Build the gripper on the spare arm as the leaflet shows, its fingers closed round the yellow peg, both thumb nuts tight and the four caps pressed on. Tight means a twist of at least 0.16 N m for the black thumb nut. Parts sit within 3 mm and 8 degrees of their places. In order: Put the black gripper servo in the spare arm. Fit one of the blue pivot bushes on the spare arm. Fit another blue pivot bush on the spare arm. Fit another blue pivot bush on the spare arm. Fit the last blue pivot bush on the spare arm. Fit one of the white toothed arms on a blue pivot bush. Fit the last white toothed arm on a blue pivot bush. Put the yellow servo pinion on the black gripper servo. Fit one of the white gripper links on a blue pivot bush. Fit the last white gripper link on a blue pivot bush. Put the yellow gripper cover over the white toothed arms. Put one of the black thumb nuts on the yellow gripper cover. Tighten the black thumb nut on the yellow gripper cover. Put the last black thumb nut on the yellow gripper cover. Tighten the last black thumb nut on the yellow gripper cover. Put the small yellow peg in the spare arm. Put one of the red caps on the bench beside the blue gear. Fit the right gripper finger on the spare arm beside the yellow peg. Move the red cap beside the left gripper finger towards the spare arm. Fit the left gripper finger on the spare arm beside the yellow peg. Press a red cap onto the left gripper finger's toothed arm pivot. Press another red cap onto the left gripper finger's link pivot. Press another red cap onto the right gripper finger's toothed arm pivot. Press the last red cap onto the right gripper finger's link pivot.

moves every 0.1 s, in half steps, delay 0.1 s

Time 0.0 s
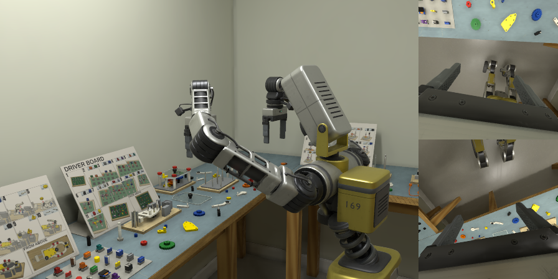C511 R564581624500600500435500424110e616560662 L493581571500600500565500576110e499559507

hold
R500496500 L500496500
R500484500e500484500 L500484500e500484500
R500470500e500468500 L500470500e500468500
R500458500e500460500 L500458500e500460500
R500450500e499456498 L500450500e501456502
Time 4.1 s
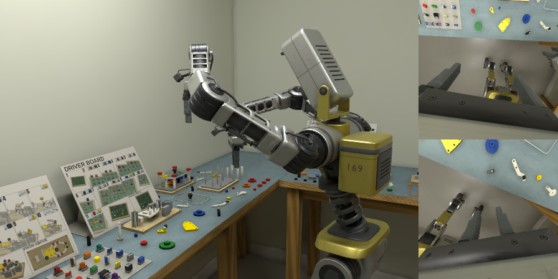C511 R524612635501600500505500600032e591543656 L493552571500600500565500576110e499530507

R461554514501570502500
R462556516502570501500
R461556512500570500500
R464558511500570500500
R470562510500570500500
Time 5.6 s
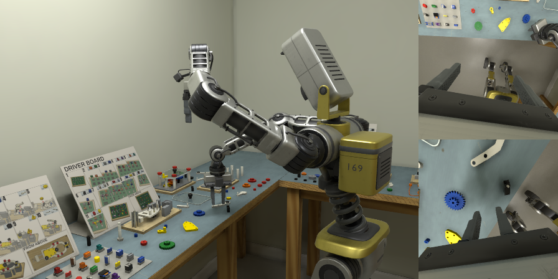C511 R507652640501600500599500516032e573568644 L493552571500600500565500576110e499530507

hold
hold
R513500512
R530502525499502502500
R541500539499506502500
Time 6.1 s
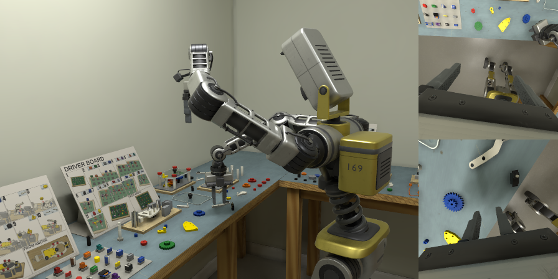C511 R510652643500600500599500515032e576567647 L493552571500600500565500576110e499530507

R546498544500506500500e543488545
R538496536500504500500
R523498521500504500500
R509498511
hold
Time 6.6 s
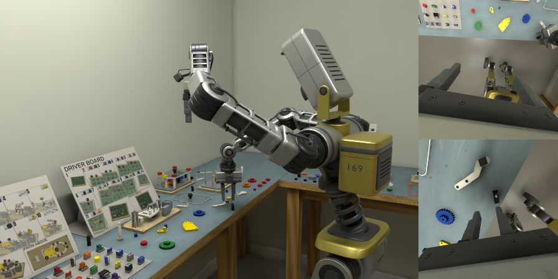C511 R518651651499600500599501511032e583564655 L493552571500600500565500576110e499530507

hold
R511498511
R521498522501504498500
R524498525
R520500516500502500500
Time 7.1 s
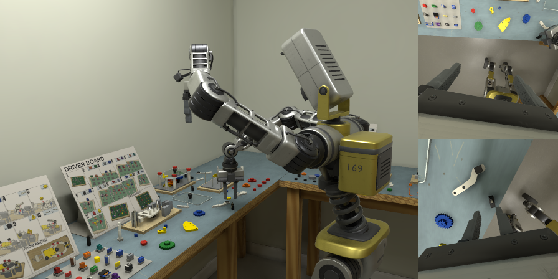C511 R522651655500600500600500509032e586563658 L493552571500600500565500576110e499530507

R512500508
hold
hold
hold
R499514502498502499500
R498526501
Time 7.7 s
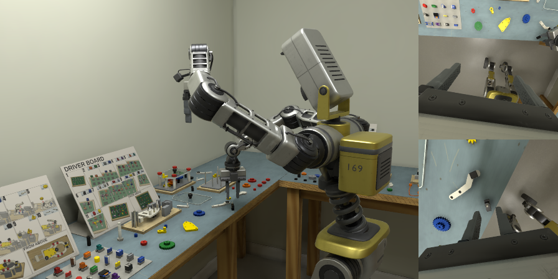C511 R523651656500600500600500509032e587564659 L493552571500600500565500576110e499530507

R498536499
R500536500
R500530500
R498518499
R500510500
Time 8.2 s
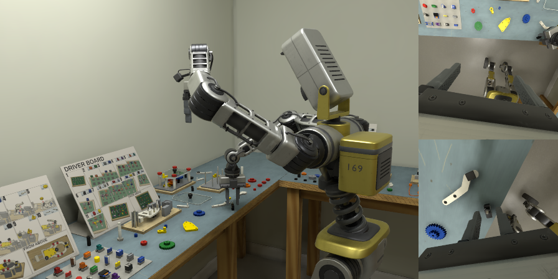C511 R523660656500600499600500508032e586569658 L493552571500600500565500576110e499530507

hold
R500500500
R500498500500502500468
hold
R500500500
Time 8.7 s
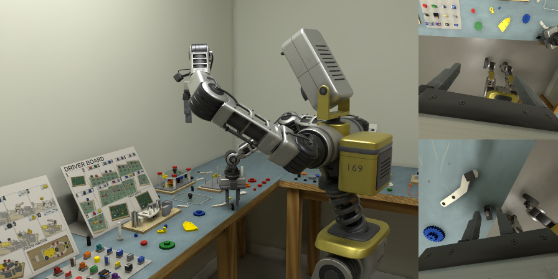C511 R523660656500600500600500507011e586569658 L493552571500600500565500576110e499530507

hold
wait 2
R500482500
R499460502
R503432505
R510414509
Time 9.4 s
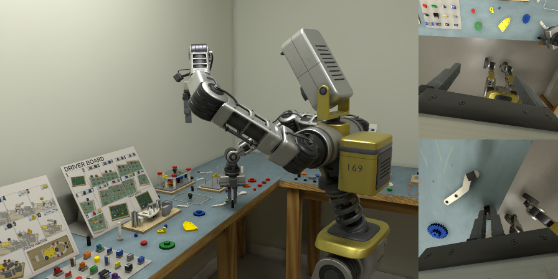C511 R523652656500600500600500507011e588564659 L493552571500600500565500576110e499530507

R522408519
R534418528
R553440542
R568460554
R576478561501502498500
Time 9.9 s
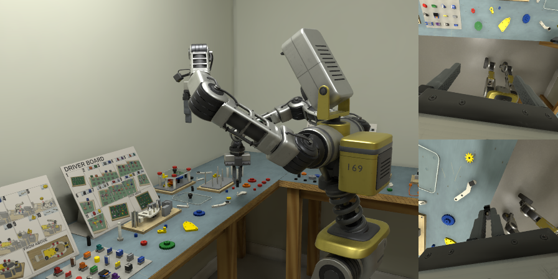C511 R533633664500600500600500507011e603552666 L493552571500600500565500576110e499530507

R578490563
R575494567e577512528
R572494570500502500500e578518524
R576496569e576514517
R579494566
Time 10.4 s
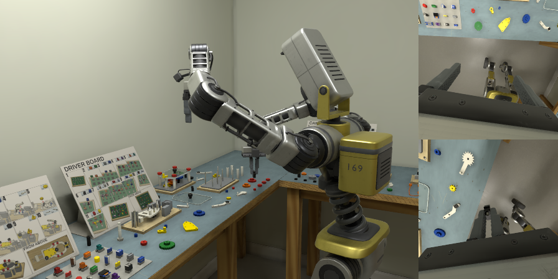C511 R554630683500600500600500506011e624553673 L493552571500600500565500576110e499530507

R578492561
R574494560e563518505
R574498562501502498500e560522502
R574500560
R567500556
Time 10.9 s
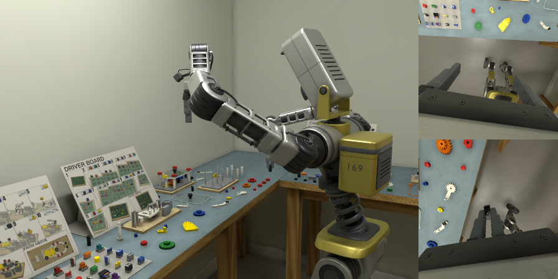C511 R577629702500600500600500505011e642558674 L493552571500600500565500576110e499530507

R555498549
R540498536
R525500522
R510500509
R503500503
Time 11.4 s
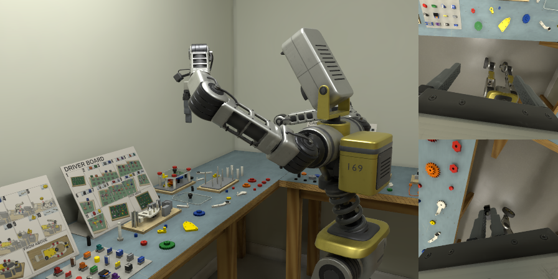C511 R587629710500600500600500505011e647559674 L493552571500600500565500576110e499530507

hold
hold
hold
B501500505
B503500514
B506500524
